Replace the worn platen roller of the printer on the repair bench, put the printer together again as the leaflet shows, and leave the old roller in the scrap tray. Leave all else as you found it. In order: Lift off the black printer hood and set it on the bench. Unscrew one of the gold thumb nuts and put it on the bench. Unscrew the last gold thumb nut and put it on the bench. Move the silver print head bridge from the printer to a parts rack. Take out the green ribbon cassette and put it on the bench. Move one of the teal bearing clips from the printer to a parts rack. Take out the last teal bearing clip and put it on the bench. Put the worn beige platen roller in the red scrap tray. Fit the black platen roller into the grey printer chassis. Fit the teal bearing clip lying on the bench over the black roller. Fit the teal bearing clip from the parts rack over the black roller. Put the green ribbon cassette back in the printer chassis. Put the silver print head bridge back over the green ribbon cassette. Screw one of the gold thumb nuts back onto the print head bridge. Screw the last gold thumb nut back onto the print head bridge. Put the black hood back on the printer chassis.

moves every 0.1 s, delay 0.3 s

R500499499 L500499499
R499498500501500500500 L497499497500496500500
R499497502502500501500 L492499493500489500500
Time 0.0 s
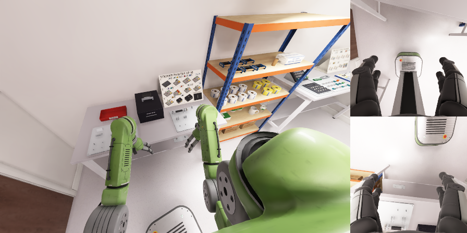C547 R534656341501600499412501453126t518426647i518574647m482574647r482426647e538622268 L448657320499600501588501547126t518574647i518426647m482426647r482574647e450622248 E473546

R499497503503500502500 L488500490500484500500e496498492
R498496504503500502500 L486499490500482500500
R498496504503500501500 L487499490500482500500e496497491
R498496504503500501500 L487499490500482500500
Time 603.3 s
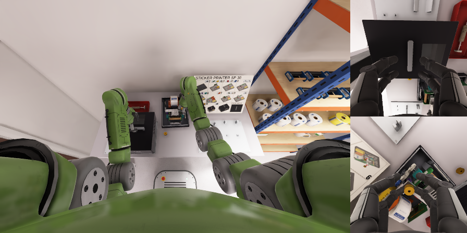C561 R516678364501600500431501428031t518476647i518523647m482518648r482483648e536626290 L436661324499600500499500600046t518531647i518469647m482469646r482531647e449621251 E500560

R497500498500520500500
R497501499500519500500
R497501499500519500500
R497501499500519500500
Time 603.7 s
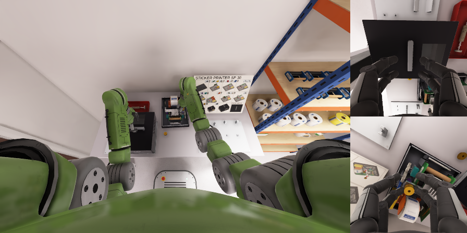C560 R515678363501600500414500450031t518476647i518523647m482518648r482483648e536627289 L436661324499600500499500600046t518531647i518469647m482469646r482531647e449621251 E500560

R497501499500518500500
R498501500500512500500
R499501500
hold
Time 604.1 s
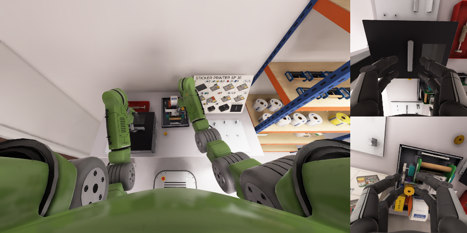C560 R514679362501600499403500475031t518476647i518523647m482518648r482483648e536627289 L436661324499600500499500600046t518531647i518469647m482469646r482531647e449621251 E500560

hold
Rm500492498r500502499
Rm500499500r500501500
Rt500499500i500501500m500501500r500499500
R500500500499499500500t500498500i500502500m500502500
R501499499499495500500t500497500i500503500m500502500r500499500
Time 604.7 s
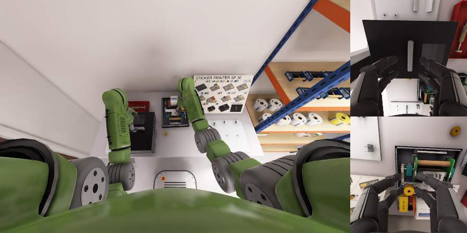C560 R513679362501600499401500486031t518476647i518523647m482518648r482483648e535627289 L436661324499600500499500600046t518531647i518469647m482469646r482531647e449621251 E500560

R503499499500488500500t500499500i500502500m500502500
R503499498500483500500t500501500i500499500
R503499499500480500500t500503500r500499500
R503499500500480500500t500502500m500501499r500499499
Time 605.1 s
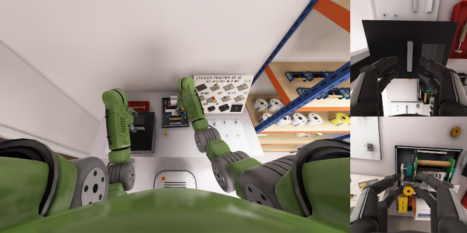C561 R513679362501600498401500484035t518474647i518525647m482520648r482480648e535627289 L436661324499600500499500600046t518531647i518469647m482469646r482531647e449621250 E500560

R503499501500480500500
R503499501500480500500m500501500
R503500501501480500500
R503499501501481500500m500504500r500496500
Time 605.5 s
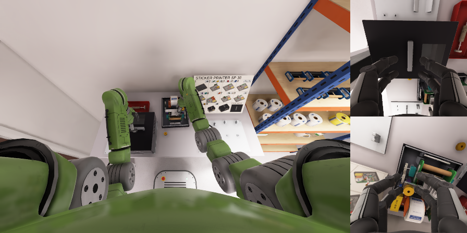C561 R514679362501600499409500459032t518476647i518524647m482521648r482479648e536627289 L436661324499600500499500600046t518531647i518469647m482469646r482531647e449621250 E500560

R503499500500481500500m500503499r500496499
R504499501500480500500m500502499
R504499501500480500500m500500499
R503499502500480500500
